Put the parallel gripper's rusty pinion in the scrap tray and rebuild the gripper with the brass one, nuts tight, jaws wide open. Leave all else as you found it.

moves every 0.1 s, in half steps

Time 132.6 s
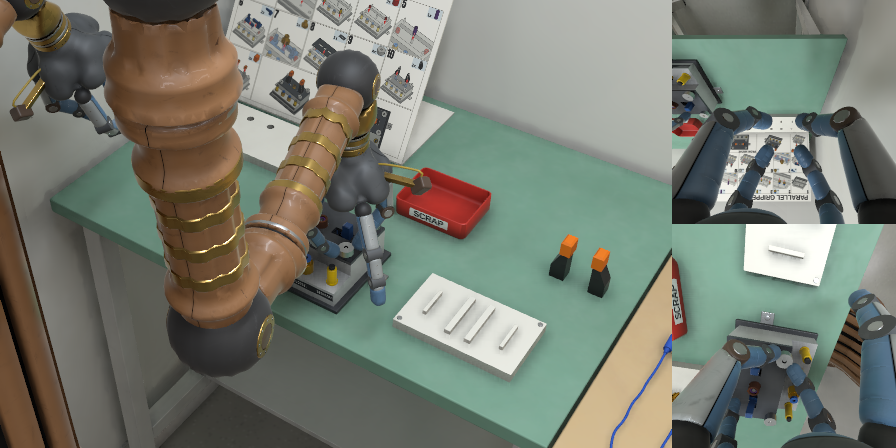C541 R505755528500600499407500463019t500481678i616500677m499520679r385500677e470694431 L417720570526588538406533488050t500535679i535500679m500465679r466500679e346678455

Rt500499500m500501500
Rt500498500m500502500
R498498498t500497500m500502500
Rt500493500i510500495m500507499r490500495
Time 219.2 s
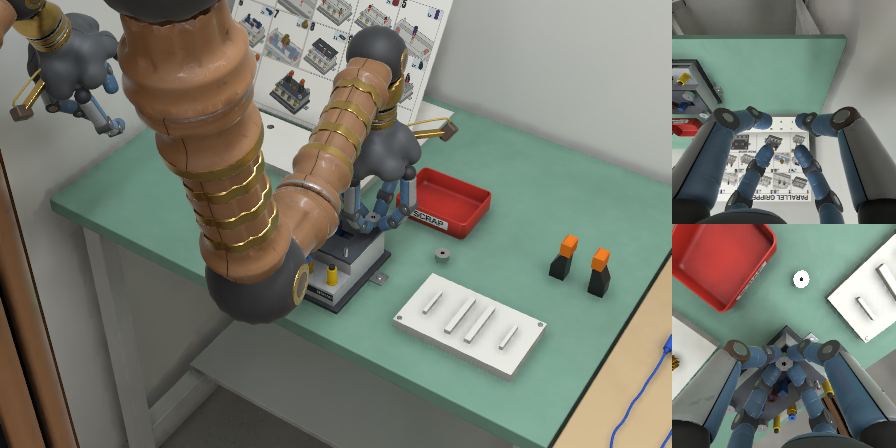C541 R515755544501600500442500418017t500482678i519500677m500519677r481500677e479692447 L417720570526588538406533488050t500535679i535500679m500465679r466500679e345678455

R500496498500500500500t500507496i491498495m499490495r507501496
Rt500507497
hold
hold
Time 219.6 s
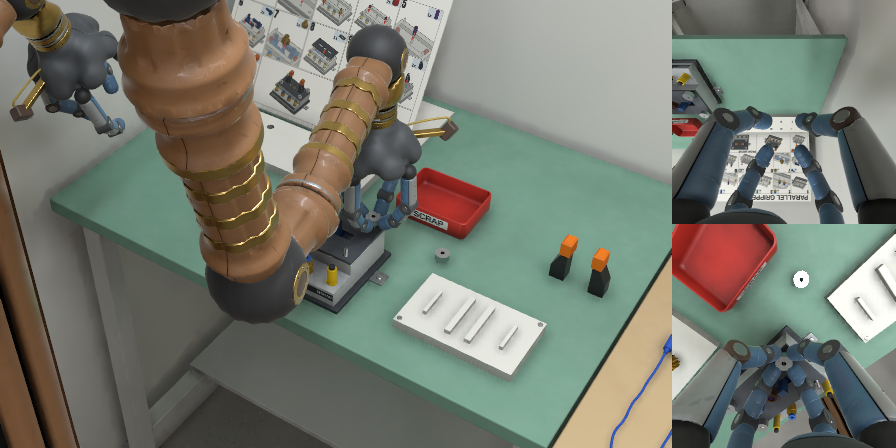C541 R515755544501600500442500418018t500481678i519499677m500519677r481500677e479691447 L417720570526588538406533488050t500535679i535500679m500465679r466500679e346678455

hold
R500494498
R500490496
R498488498
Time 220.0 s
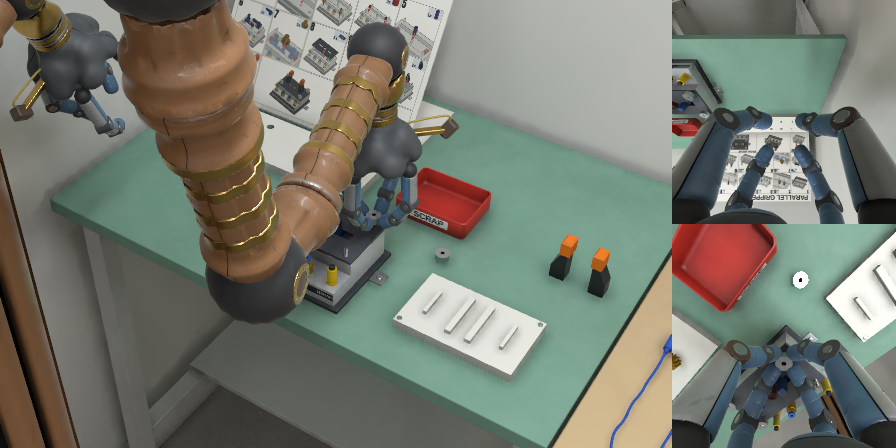C541 R515753544501600500442500418018t500481679i519499677m500519677r481500677e479691447 L417720570526588538406533488050t500535679i535500679m500465679r466500679e346678455

R498488498
R500488500
R500488498
R500482498
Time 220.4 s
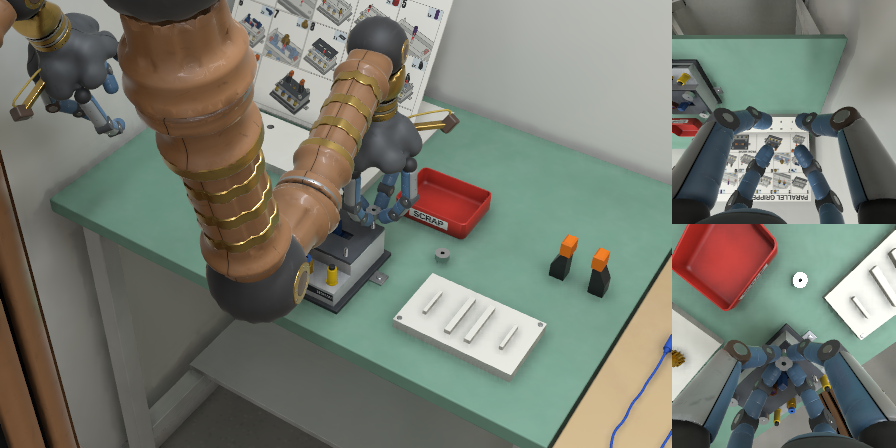C541 R515751544501600500442500418018t500481679i519499677m500519677r481500677e479691447 L417720570526588538406533488050t500535679i535500679m500465679r466500679e346678455

R504478496500504502500
R515480493500512502500
R527486490500520500500
R535494489500526500500
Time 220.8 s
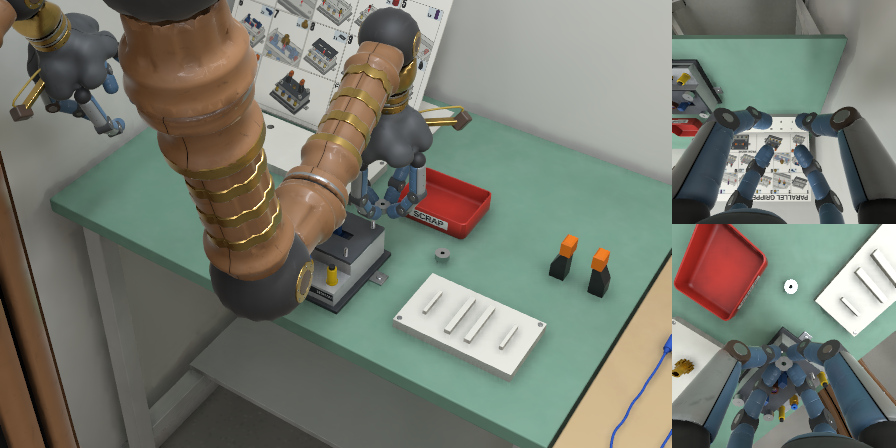C541 R520747543500600500434500425018t500481679i519499677m500519677r481500677e480691448 L417720570526588538406533488050t500535679i535500679m500465679r466500679e346678455

R539500490500530500500
R539500490500530500500t500509495i489499495m499489494r509501496
R539500492500530500500t500511494i488499494m499487493r511501495
R539500492500532500500t500512493i486499492m499486492r513501493
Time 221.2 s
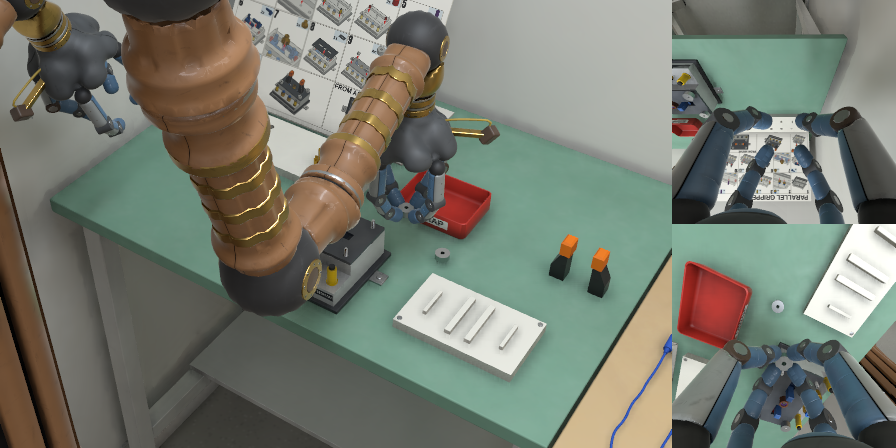C541 R527748541500600500420499440018t500481678i519500678m500519677r481500677e482691449 L417720570526588538406533488050t500535679i535500679m500465679r466500679e346678455

R539500490500532498500
R539500488500532498500
R539500488500530500500m499485492
R539498490500530500500
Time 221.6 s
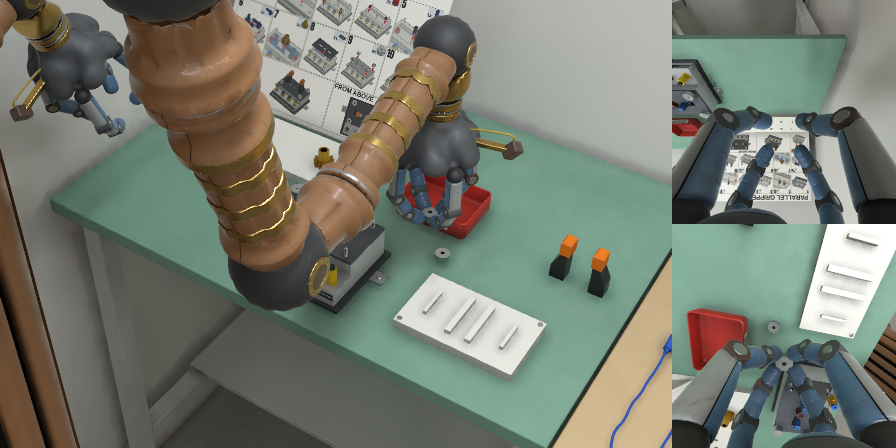C541 R537748539499600499407499464017t500482678i519500677m500519677r481500677e484690450 L417720570526588538406533488050t500535679i535500679m500465679r466500679e345678455

R541502490500530498500
R547516488500526498500t500510495i488498494m498487493r510501495
R552532485500518500500t500511494i486498493m498485492r512501494
R547548486
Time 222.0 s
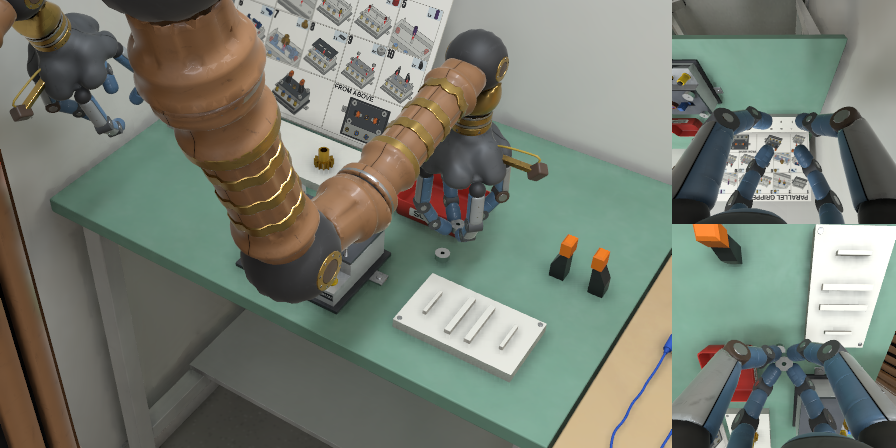C541 R547752537500600499402499480017t500482678i519500677m500519677r481500677e488689452 L417720570526588538406533488050t500535679i535500679m500465679r466500679e345678455

R537560489502502498500i486498492
R521564492m499485492
R505558494500500498500
R498542498
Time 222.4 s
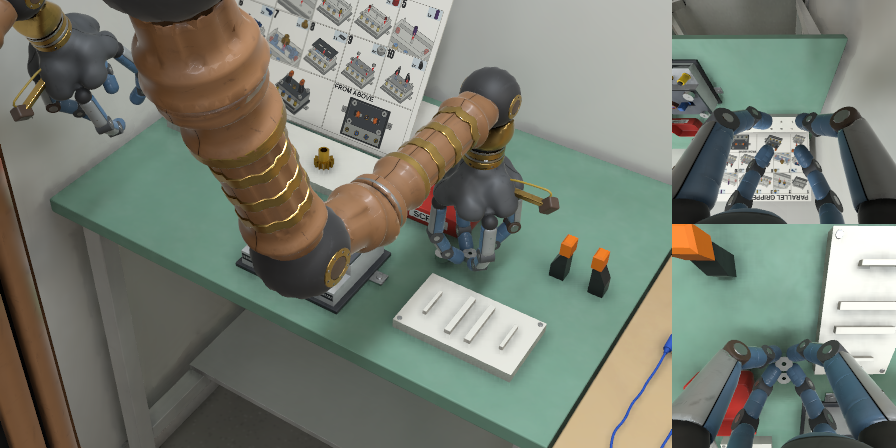C541 R552767536499600499402499481017t500482678i519500677m500519677r481500678e490688453 L417720569526588538406533488050t500535679i535500679m500465679r466500679e345678455

R498526500
R498512500
R498502498t500509495i489498494m499488493r510501495
Rt500508496i492498496m499490495r507501496
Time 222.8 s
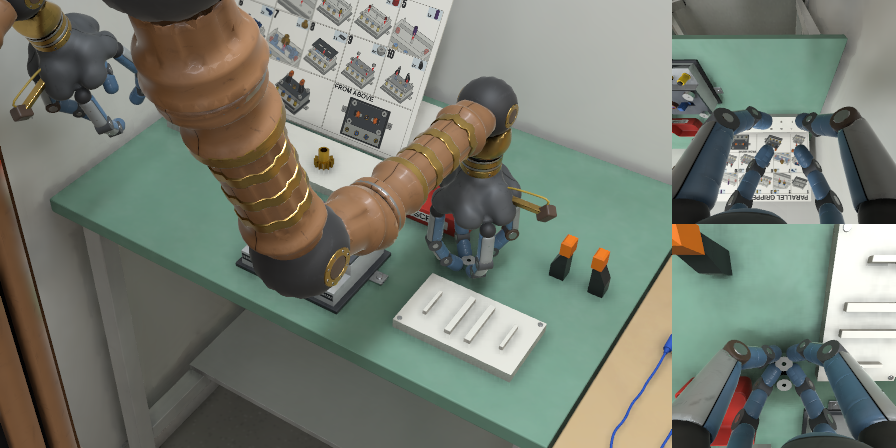C541 R552770536500600499402500481018t500482678i519500677m500519677r481500678e490688453 L417720570526588538406533488050t500535679i535500679m500465679r466500679e345678455

hold
hold
R498500500r508501496
R498502500
